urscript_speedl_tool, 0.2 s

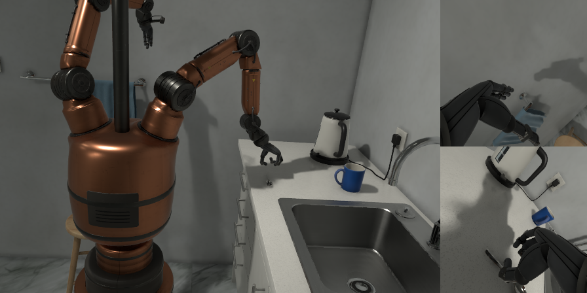R 255 633 1479, -1 100 0, 100 1 3, 15, tips 14 20 91, 14 59 91, 5 37 62, -8 34 56. L -316 232 1865, 0 100 0, 4 0 -100, 81, tips 13 10 103, 18 -89 104, 3 -89 105, -11 -90 102. Camera 1590, 3 35 93, 100 -7 0

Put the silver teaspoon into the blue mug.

speedl(in_tool([-0.003, -0.001, 0.003, -0.01, 0.00, 0.02]), a=5) # right
rq_move(205) # right
set_thumb([0.000, 0.000, 0.000]) # right
set_index([0.000, 0.000, 0.000]) # right
set_middle([0.000, 0.000, 0.000]) # right
set_ring([0.000, 0.000, 0.000]) # right
speedl(in_tool([0.000, 0.000, 0.000, 0.00, 0.00, 0.00]), a=5) # left
rq_move(0) # left
set_thumb([0.000, 0.000, 0.000]) # left
set_index([0.000, 0.000, 0.000]) # left
set_middle([0.000, 0.000, 0.000]) # left
set_ring([0.000, 0.000, 0.000]) # left
